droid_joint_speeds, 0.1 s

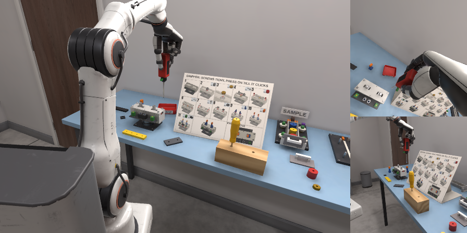R joints 8 5 75 -29 74 -8, 658 -94 1141, 0 0 -100, 94 -34 0, 35, tips 22 37 176, 33 93 178, 9 93 178, -14 60 79, -31 59 72. Torso joints 357. Base. Camera -354 -218 1391, 89 6 -46, 8 -100 2

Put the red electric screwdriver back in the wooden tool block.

[0.50, -0.09, 0.07, 0.35, -0.03, -0.55, 0.85, 0.000, 0.000, 0.000, 0.000, 0.000, 0.000, 0.000, 0.000, 0.000, 0.000, 0.000, 0.000, 0.000, 0.000, 0.000, 0.000, 0.000, 0.000, 0.00]
